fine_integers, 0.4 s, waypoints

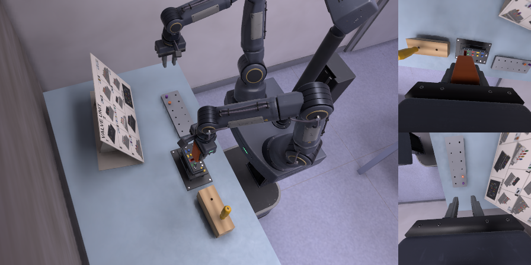R 383 -337 302, 0 0 -100, 100 -1 0, 29. L 424 59 266, 0 0 -100, 4 -100 0, 42. Base. Camera 773 490 1349, -30 -40 -86, -90 42 12
38313,-33741,30170,-22368,-22049,-45,2934,42437,5920,26622,31370,700,-26,4185,0,0,0

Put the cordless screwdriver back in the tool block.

38341,-33737,30156,-22370,-22052,-37,2934,42379,5880,26313,31383,611,-103,3216,-12,3,3
